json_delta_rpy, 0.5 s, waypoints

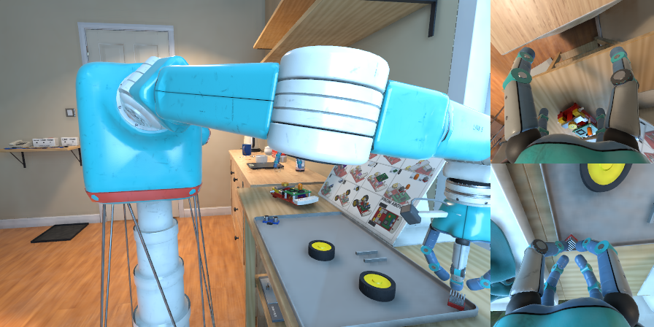R 481 -504 861, 0 0 -100, 86 50 -1, 19, tips 0 -17 122, 16 0 122, 0 15 121, -17 0 121. L 551 258 913, 0 0 -100, 96 27 0, 126, tips 0 73 123, 72 0 123, 0 -73 123, -72 0 123. Base. Camera 63 -761 1111, 27 95 -17, 96 -27 -1

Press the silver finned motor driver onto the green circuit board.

{"right": {"position": {"x": 1.8, "y": -4.3, "z": -19.0}, "rotation": {"roll": 0.1, "pitch": -0.4, "yaw": 0.5}, "grip": 0.20, "thumb": {"thumb_x": 0.0, "thumb_y": -2.0, "thumb_z": 2.0}, "index": {"index_x": 3.0, "index_y": 0.0, "index_z": 2.0}, "middle": {"middle_x": 0.0, "middle_y": 4.0, "middle_z": 2.0}, "ring": {"ring_x": -2.0, "ring_y": 0.0, "ring_z": 2.0}}, "left": {"position": {"x": 0.0, "y": 0.0, "z": 0.1}, "thumb": {"thumb_x": 0.0, "thumb_y": 0.4, "thumb_z": -0.6}, "index": {"index_x": 0.2, "index_y": 0.0, "index_z": -0.2}, "middle": {"middle_x": 0.0, "middle_y": 0.0, "middle_z": 0.1}, "ring": {"ring_x": -0.4, "ring_y": 0.0, "ring_z": -0.2}}}
